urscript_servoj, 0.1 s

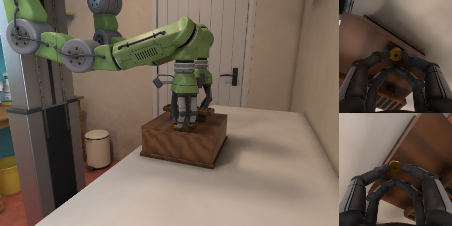R joints -12 4 56 47 128 137 14, 551 -94 119, 0 0 -100, -59 81 0, 18, tips 18 -17 145, 18 17 146, -18 5 146, -18 -5 146. L joints -13 2 57 49 128 137 -9, 546 93 118, 1 -1 -100, 86 51 0, 18, tips 18 17 146, 18 -17 146, -18 -5 146, -18 5 146. Torso joints 847. Base. Camera 763 -740 333, -36 90 -26, 93 37 0
servoj([-0.2148, 0.0757, 0.9774, 0.8270, 2.2342, 2.3980, 0.2495]) # right
rq_move(219) # right
set_thumb([0.018, -0.017, 0.145]) # right
set_index([0.018, 0.017, 0.146]) # right
set_middle([-0.018, 0.005, 0.146]) # right
set_ring([-0.018, -0.005, 0.146]) # right
servoj([-0.2225, 0.0420, 0.9967, 0.8483, 2.2407, 2.3948, -0.1515]) # left
rq_move(219) # left
set_thumb([0.018, 0.017, 0.146]) # left
set_index([0.018, -0.017, 0.146]) # left
set_middle([-0.018, -0.005, 0.146]) # left
set_ring([-0.018, 0.005, 0.146]) # left
set_torso([0.847])
set_base([0.000, 0.000, 0.0000])

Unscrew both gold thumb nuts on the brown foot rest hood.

servoj([-0.2247, 0.0422, 1.0409, 0.7854, 2.2466, 2.3789, -0.0545]) # right
rq_move(249) # right
set_thumb([0.018, 0.002, 0.137]) # right
set_index([0.018, -0.014, 0.130]) # right
set_middle([-0.018, -0.025, 0.127]) # right
set_ring([-0.018, 0.026, 0.126]) # right
servoj([-0.2145, 0.0766, 0.9324, 0.8923, 2.2176, 2.4276, 0.1448]) # left
rq_move(250) # left
set_thumb([0.018, -0.005, 0.135]) # left
set_index([0.018, 0.012, 0.131]) # left
set_middle([-0.018, 0.026, 0.126]) # left
set_ring([-0.018, -0.026, 0.126]) # left
set_base([0.000, 0.000, -0.0001])
